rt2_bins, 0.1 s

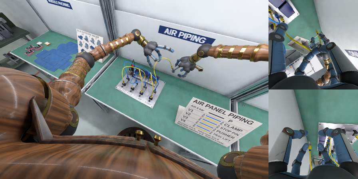R 761 -228 229, 23 20 -95, -48 87 7, 58, tips 0 -39 179, 39 0 179, 0 39 179, -38 0 179. L 770 -46 316, -8 -82 -57, 100 -6 -6, 0, tips 0 7 163, 116 0 177, -2 -10 164, -115 0 177. Base. Camera 104 16 871, 49 13 -86, 25 -97 0

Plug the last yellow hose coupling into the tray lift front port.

0 131 128 136 126 127 131 179 128 128 128 128 128 128 128 128 128 128 128 128 128 128 128 128 128 128 254 128 128 128 128 128 128 128 128 128 128 128 128 128 128 128
